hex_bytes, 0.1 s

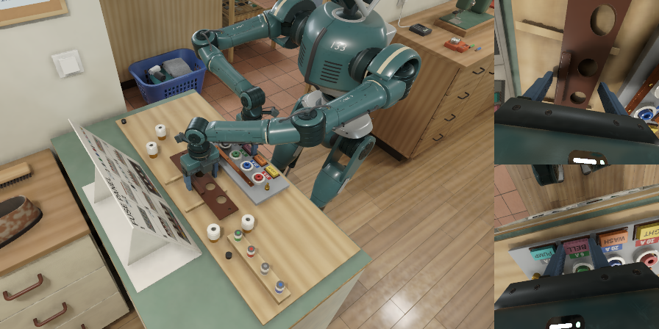R 50 831 873, 0 100 0, 59 0 -81, 43. L -103 840 721, 0 100 0, 80 0 60, 85. Base. Camera 873, 4 73 69, 100 -5 0

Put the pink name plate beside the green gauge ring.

800800800800800800BF08008008008008008003A0800800800
